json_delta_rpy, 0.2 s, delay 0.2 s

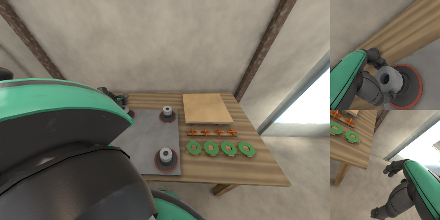R 401 -337 217, 1 1 -100, 91 42 1, 84, tips 15 -3 124, 24 96 125, 6 96 125, -10 40 66, -22 39 59. L 254 666 78, 0 0 -100, -68 -73 0, 51, tips 13 -13 124, 24 -79 125, 6 -79 125, -10 -43 56, -22 -42 51. Base. Head 45 42. Camera 85 60 591, 48 53 -70, 71 -71 -4

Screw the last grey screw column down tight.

{"left": {"position": {"x": 0.0, "y": -0.1, "z": 0.9}, "grip": 0.69, "thumb": {"thumb_x": 0.4, "thumb_y": 6.7, "thumb_z": 0.0}, "index": {"index_x": 0.0, "index_y": -6.9, "index_z": 0.0}, "middle": {"middle_x": 0.0, "middle_y": -7.4, "middle_z": 0.0}, "ring": {"ring_x": 0.3, "ring_y": 0.5, "ring_z": 1.4}, "little": {"little_x": -0.5, "little_y": 0.6, "little_z": 2.1}}}
